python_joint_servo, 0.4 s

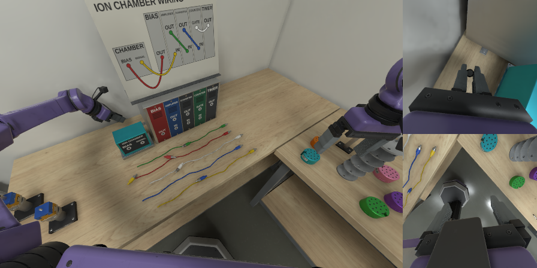R joints 169 74 35 119 -19 -128 84, 383 -341 270, 0 0 -100, 0 -100 0, 94. L joints 117 60 39 71 124 52 -62, 632 450 77, 44 -30 -85, -58 -82 -1, 17. Torso joints 742. Base. Camera 127 6 604, 64 5 -77, 8 -100 0
right.servo_j([2.957, 1.297, 0.607, 2.081, -0.330, -2.231, 1.461])
right.gripper.move(0.094)
left.servo_j([2.037, 1.051, 0.683, 1.235, 2.156, 0.914, -1.088])
left.gripper.move(0.017)
torso.move(0.742)
base.move(0.000, 0.000, 0.000)

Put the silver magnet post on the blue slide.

right.servo_j([2.961, 1.300, 0.606, 2.084, -0.328, -2.234, 1.464])
left.servo_j([2.602, 1.354, 0.433, 1.629, 1.601, 1.060, -0.531])
left.gripper.move(0.000)
